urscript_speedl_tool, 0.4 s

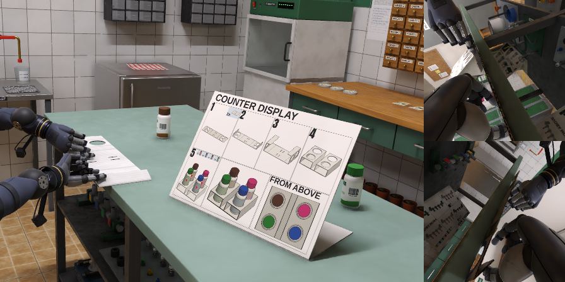R -281 492 1262, 85 10 51, -52 3 86, 23, tips 12 20 124, 16 73 125, 6 43 74, -10 40 66, -22 39 59. L -354 500 1465, 81 39 44, -47 -2 88, 20, tips 14 -22 124, 14 -71 125, 6 -43 72, -10 -40 65, -21 -39 58. Base. Camera 510, 2 29 96, 100 -6 0

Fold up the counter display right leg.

speedl(in_tool([0.007, 0.009, 0.001, -0.05, -0.02, 0.51]), a=5) # right
rq_move(203) # right
set_thumb([0.000, 0.000, 0.000]) # right
set_index([0.000, -0.003, 0.001]) # right
set_middle([0.000, 0.000, -0.003]) # right
set_ring([0.000, 0.000, -0.005]) # right
set_little([0.000, 0.000, 0.000]) # right
speedl(in_tool([0.000, 0.000, 0.000, 0.00, 0.00, 0.00]), a=5) # left
rq_move(205) # left
set_thumb([0.000, 0.000, 0.000]) # left
set_index([0.000, 0.000, 0.000]) # left
set_middle([0.000, 0.000, 0.000]) # left
set_ring([0.000, 0.000, 0.000]) # left
set_little([0.000, 0.000, 0.000]) # left
set_base([0.000, 0.000, 0.000])
